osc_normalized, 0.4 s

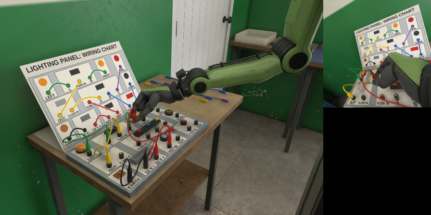R 537 -196 938, 62 51 -60, 64 -77 0, 0, tips 15 37 124, 16 59 125, 7 45 63, -10 43 55. Camera 512 490 1332, -7 -88 -47, -100 8 1

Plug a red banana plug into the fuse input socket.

[-0.048, 0.072, -0.118, -0.001, -0.004, 0.016, 1.00, 0.000, 0.000, 0.000, 0.000, 0.000, 0.000, 0.000, 0.000, 0.000, 0.000, 0.000, 0.000]
